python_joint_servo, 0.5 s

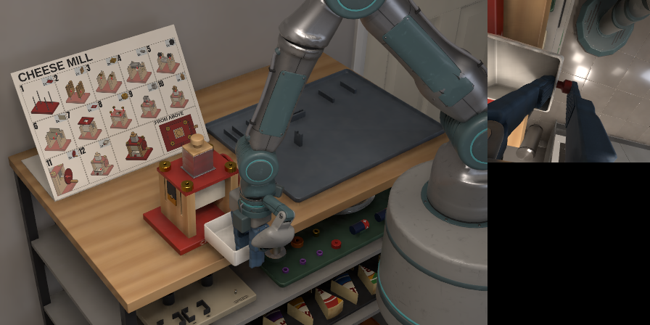R joints -62 36 127 0 17 -31, 224 372 44, 0 0 -100, -100 -6 0, 24. Torso joints 269. Base. Camera -759 1073 1165, 67 -46 -59, -56 -83 1
arm.servo_j([-1.090, 0.629, 2.217, 0.002, 0.297, -0.539])
arm.gripper.move(0.024)
torso.move(0.269)
base.move(0.000, 0.000, 0.000)

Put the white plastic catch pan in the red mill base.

arm.servo_j([-1.065, 0.637, 2.196, -0.005, 0.307, -0.556])
arm.gripper.move(0.000)
